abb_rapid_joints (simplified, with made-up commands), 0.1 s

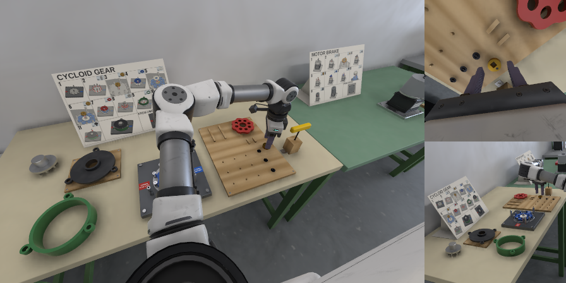R joints 3 104 100 87 75 82 -148, 632 -410 35, -1 1 -100, 87 -50 -1, 51. Torso joints 605. Base. Camera 246 -28 535, 66 -24 -72, -34 -94 0
MoveAbsJ [3.4,104.1,99.8,87.2,74.9,81.8,-148.3], v10, fine, tool0;
g_MoveTo 51.1;
Set_torso [605.2];
Set_base [0.0,0.0,0.0];

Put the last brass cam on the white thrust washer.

MoveAbsJ [3.1,104.0,99.8,87.6,75.3,81.2,-148.1], v30, fine, tool0;
g_MoveTo 46.1;
